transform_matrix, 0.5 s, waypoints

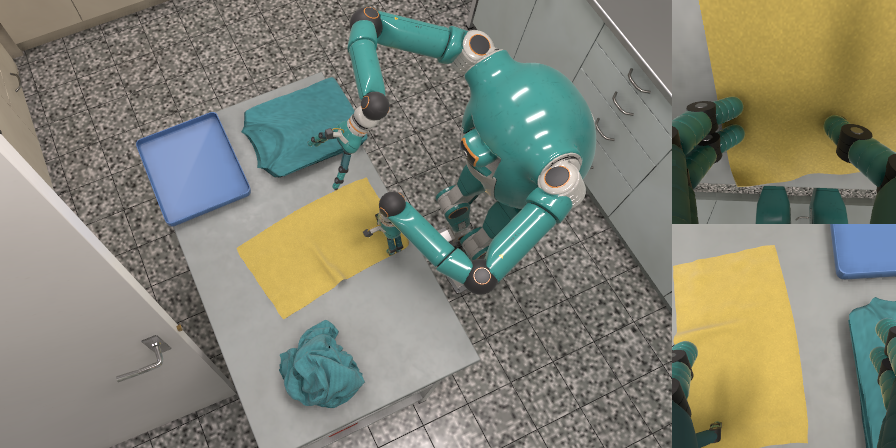R 582 -114 260, 61 0 -79, -1 -100 -1, 126, tips 0 -75 146, 12 74 146, -12 74 146. L 472 77 18, 0 0 -100, -1 -100 0, 59, tips 0 39 145, 12 -38 147, -12 -38 147. Base. Camera 909 681 1794, -16 -37 -92, -91 42 -1
right matrix: 0.790 -0.010 0.612 0.582 -0.012 -1.000 0.000 -0.114 0.612 -0.007 -0.791 0.260; gripper: 0.126; thumb: 0.000 -0.075 0.146; index: 0.012 0.074 0.146; middle: -0.012 0.074 0.146
left matrix: 1.000 -0.009 -0.001 0.472 -0.009 -1.000 0.004 0.077 -0.001 -0.004 -1.000 0.018; gripper: 0.059; thumb: 0.000 0.039 0.145; index: 0.012 -0.038 0.147; middle: -0.012 -0.038 0.147
base: 0.000 0.000 0.000

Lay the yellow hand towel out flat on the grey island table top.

right matrix: 0.791 -0.010 0.612 0.582 -0.012 -1.000 -0.001 -0.114 0.612 -0.006 -0.791 0.260; thumb: 0.000 -0.076 0.146
left matrix: 1.000 -0.008 -0.005 0.445 -0.008 -1.000 0.001 0.080 -0.005 -0.001 -1.000 0.017; gripper: 0.061; index: 0.012 -0.038 0.146; middle: -0.012 -0.039 0.147
